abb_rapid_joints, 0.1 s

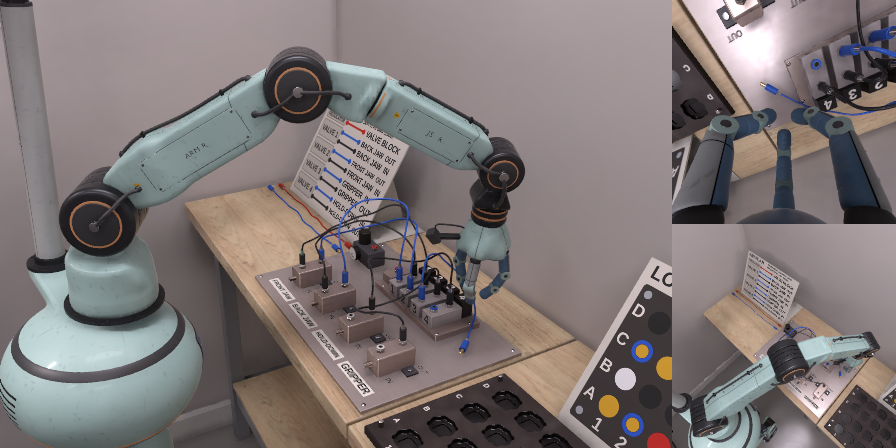R joints 34 49 67 7 64 -64, 520 -331 116, -2 9 -100, 90 44 3, 21, tips 0 -19 146, 16 9 147, -16 9 146. Torso joints 318. Camera -279 -1015 755, 53 73 -44, 81 -59 -2
MoveAbsJ [33.9,49.1,67.3,7.0,64.1,-63.7], vmax, fine, tool0;
g_MoveTo 20.6;
Set_thumb [0.0,-18.7,146.3];
Set_index [15.5,9.0,146.8];
Set_middle [-15.8,9.3,146.4];
Set_torso [318.2];

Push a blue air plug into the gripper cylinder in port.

MoveAbsJ [33.9,51.1,68.6,7.6,60.3,-65.8], vmax, fine, tool0;
Set_index [15.7,9.2,146.9];
Set_middle [-15.4,9.7,146.9];
